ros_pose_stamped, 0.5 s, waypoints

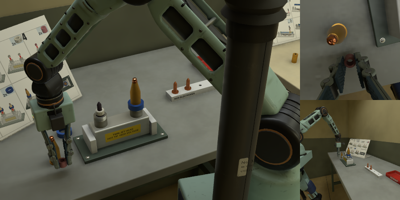R 373 406 51, -1 -1 -100, 22 -98 0, 20. Base. Camera -476 335 775, 82 -17 -55, -21 -98 -2
pose: {position: {x: 0.3732, y: 0.4061, z: 0.0508}, orientation: {x: 0.994, y: 0.112, z: -0.007, w: 0.002}}
gripper: {position: 0.0204}
base: {forward: 0.0000, left: 0.0000, turn_left: 0.000}

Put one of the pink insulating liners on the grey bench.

pose: {position: {x: 0.3730, y: 0.4057, z: 0.0402}, orientation: {x: 0.994, y: 0.112, z: -0.006, w: 0.000}}
gripper: {position: 0.0118}
